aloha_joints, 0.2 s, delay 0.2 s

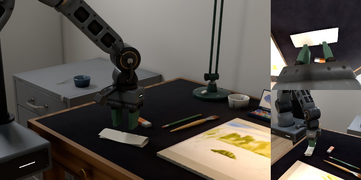R joints -65 28 107 0 44 137, 243 401 48, 0 0 -100, -95 -32 0, 40. Torso joints 391. Camera 1074 -326 500, -70 64 -31, 68 74 0
[-1.143, 0.497, 1.876, -0.002, 0.772, 2.385, 0.42, 0.391]

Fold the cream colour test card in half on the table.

[-1.142, 0.492, 1.885, 0.001, 0.755, 2.404, 0.42, 0.391]
